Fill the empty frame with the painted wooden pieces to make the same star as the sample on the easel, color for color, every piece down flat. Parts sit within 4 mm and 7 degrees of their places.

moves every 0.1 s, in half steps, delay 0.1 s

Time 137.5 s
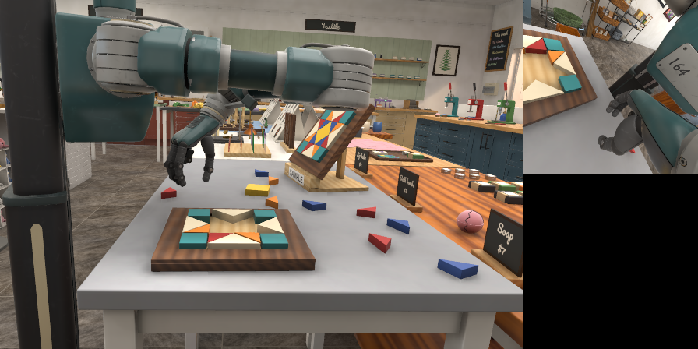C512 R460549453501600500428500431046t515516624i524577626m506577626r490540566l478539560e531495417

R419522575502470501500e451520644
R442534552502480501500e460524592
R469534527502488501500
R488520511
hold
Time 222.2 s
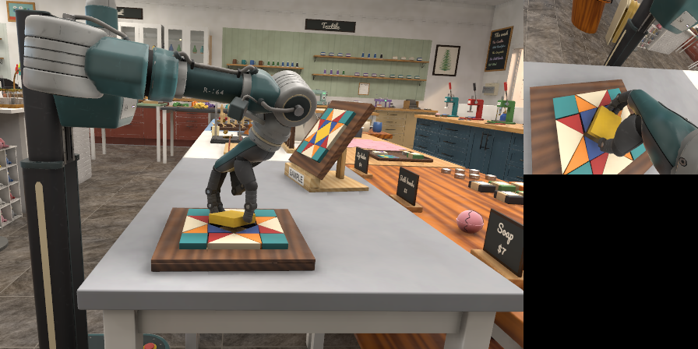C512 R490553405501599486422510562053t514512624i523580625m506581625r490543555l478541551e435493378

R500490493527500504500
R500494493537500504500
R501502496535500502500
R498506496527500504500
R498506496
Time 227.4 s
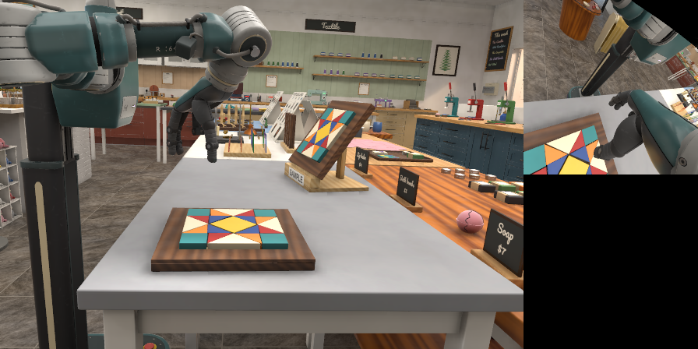C512 R472528415500600500423500564084t515497624i524596625m506596625r490541566l479539559e420490373

hold
hold
hold
hold
hold
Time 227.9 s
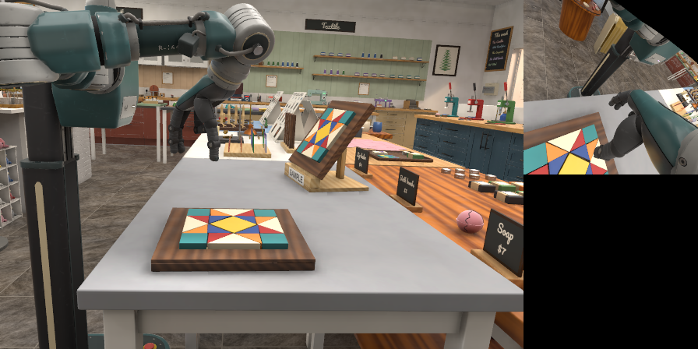C512 R472528415500600500423500564084t515497624i524596625m506596625r490541566l479539559e420490373

hold
hold
hold
hold
hold
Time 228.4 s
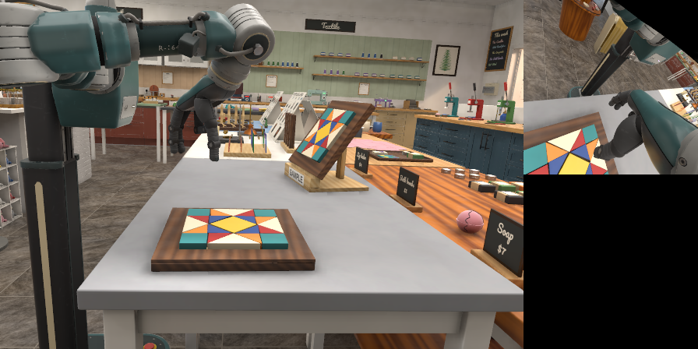C512 R472528415500600500423500564084t515497624i524596625m506596625r490541566l479539559e420491373

done
